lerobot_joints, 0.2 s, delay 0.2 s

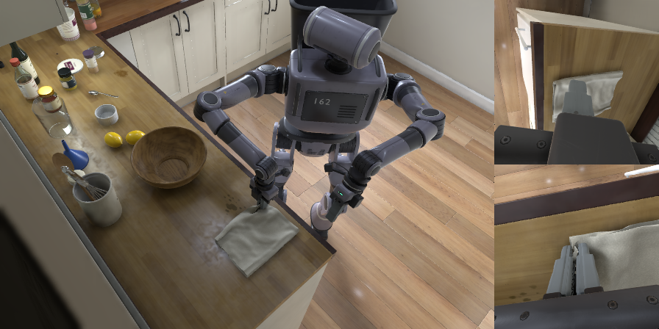R joints 104 45 -114 100 -83 74 -83, 455 -239 17, 1 0 -100, 70 72 0, 8. L joints 108 6 -101 61 -74 64 -83, 587 -28 174, 32 -33 -89, 59 -66 46, 0. Torso joints 388. Camera 1218 -273 1193, -62 -2 -78, -7 100 2
{"right_j1.pos": 103.7, "right_j2.pos": 44.7, "right_j3.pos": -114.4, "right_j4.pos": 100.4, "right_j5.pos": -83.1, "right_j6.pos": 73.7, "right_j7.pos": -83.0, "right_grip.pos": 9, "left_j1.pos": 108.4, "left_j2.pos": 5.6, "left_j3.pos": -101.4, "left_j4.pos": 60.9, "left_j5.pos": -73.7, "left_j6.pos": 63.7, "left_j7.pos": -83.2, "left_grip.pos": 0, "t1.pos": 387.6}

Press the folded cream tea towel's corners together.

{"right_j1.pos": 104.1, "right_j2.pos": 45.5, "right_j3.pos": -114.3, "right_j4.pos": 101.2, "right_j5.pos": -83.0, "right_j6.pos": 74.1, "right_j7.pos": -83.0, "right_grip.pos": 32, "left_j1.pos": 108.4, "left_j2.pos": 5.6, "left_j3.pos": -101.4, "left_j4.pos": 60.9, "left_j5.pos": -73.7, "left_j6.pos": 63.7, "left_j7.pos": -83.2, "left_grip.pos": 0, "t1.pos": 387.7}
